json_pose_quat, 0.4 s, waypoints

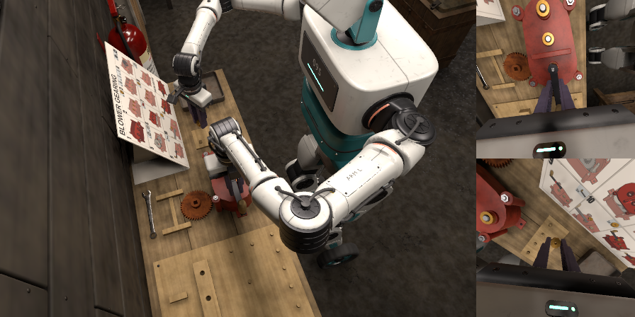R 452 -200 897, 1 0 -100, 54 -84 0, 25. L 406 105 929, 0 7 -100, -100 -1 0, 17. Base. Camera 459 559 1824, -8 -52 -85, -96 27 -7
{"right": {"position": [0.452, -0.200, 0.897], "rotation": [0.001, -0.960, -0.279, -0.005], "gripper": 0.025}, "left": {"position": [0.406, 0.105, 0.929], "rotation": [0.024, -0.712, 0.702, 0.023], "gripper": 0.017}, "base": [0.000, 0.000, 0.000]}

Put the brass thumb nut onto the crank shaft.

{"right": {"position": [0.411, -0.196, 0.974], "rotation": [-0.001, -0.934, -0.358, -0.002], "gripper": 0.000}, "left": {"position": [0.405, 0.105, 0.929], "rotation": [0.025, -0.712, 0.702, 0.024], "gripper": 0.000}}
